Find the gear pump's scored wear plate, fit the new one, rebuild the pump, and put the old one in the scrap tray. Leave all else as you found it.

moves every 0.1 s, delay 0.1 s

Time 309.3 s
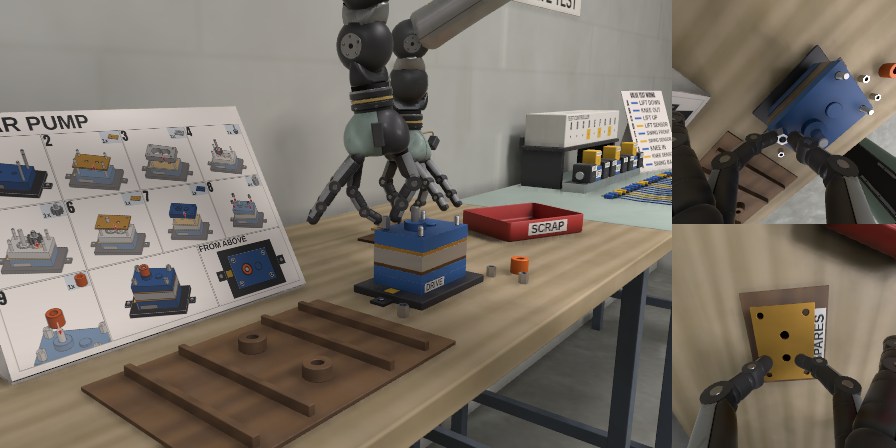C513 R536553547500600499575500434024t500478645i523603629m500520647r477602629e596439524 L521540465513599501597487519009t500513645i523397628m500486645r477396628e492421409

L500499500493446500500
L500499500492446500500
L500499499492446500500
L500499499493446500500
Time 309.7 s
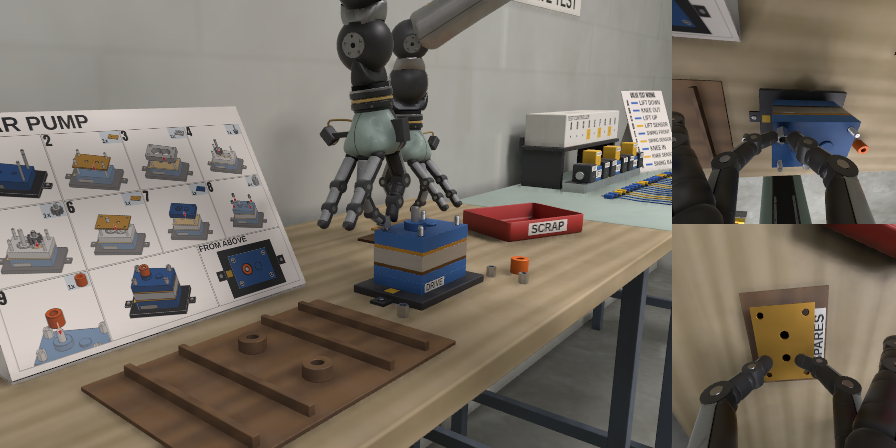C513 R537553547500600499575500434024t500478645i523603629m500520647r477602629e596439524 L521540466513599500551493586009t500513645i523397628m500486645r477396628e490429406

L500499500493446500500
L500499499493446499500e499513496
L500499499493446500500
L500499499492446500500
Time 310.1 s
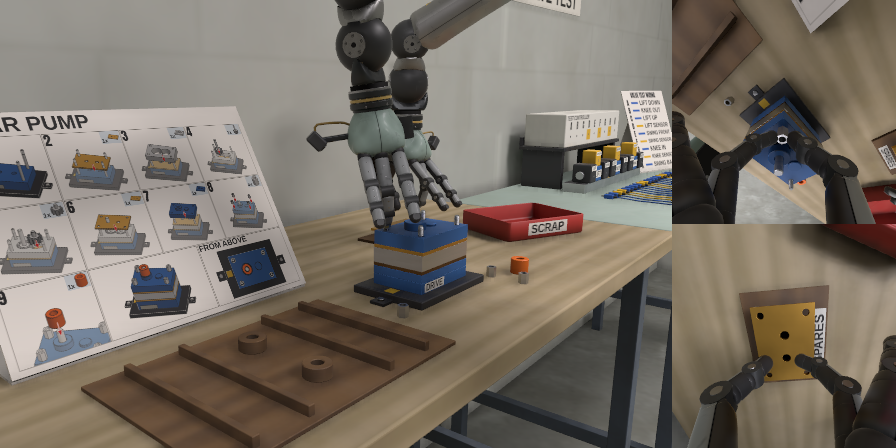C513 R536553547500600499575500434024t500478645i523603629m500520647r477602629e596439524 L520540467513599500471503596009t500512645i523397628m500486645r477396628e489435403

L500499499492445500500t500501500
L500499499493446500500
L500499499493446500500t500502500
L500499499493446499500e501511497
